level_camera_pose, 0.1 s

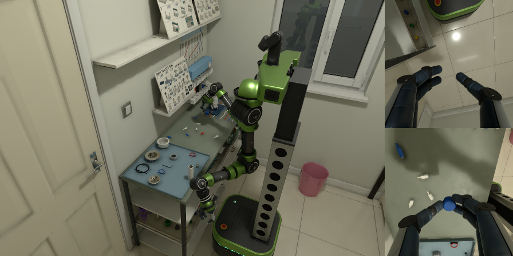R 122 1037 1770, 3 100 -2, 94 -4 -33, 14, tips 0 -17 145, 12 13 146, -12 14 146. L 81 1216 895, 0 100 0, 68 0 -73, 26, tips 0 22 146, 12 -21 146, -12 -21 146. Base. Camera 1980, 0 56 83, 100 0 0
R531759693503600498594496467014t500500500i500500500m500500500 L520804474500600500568500427026t500500500i500500500m500500500 B500500500

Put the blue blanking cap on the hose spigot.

R535753715504600498588495453000t500514495i500491497m500489496
